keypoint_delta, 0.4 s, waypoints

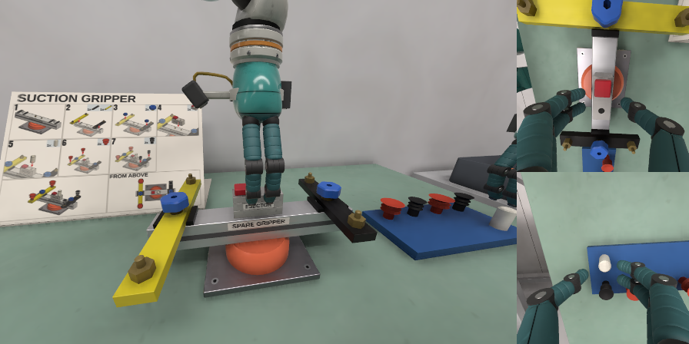R 461 140 273, 0 100 0, -99 0 -16, 40, tips 0 -29 146, 12 28 147, -12 28 147. L -2 101 229, 0 100 0, -16 0 99, 50, tips 0 34 145, 12 -33 146, -12 -33 146. Base. Head -24 20. Camera 228, 0 34 94, 100 0 0

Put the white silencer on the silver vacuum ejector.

R500500500496500499505500500t500500500i500500500m500500500 L457463492495499520504500481t500510500i500490500m500490500 B500500500
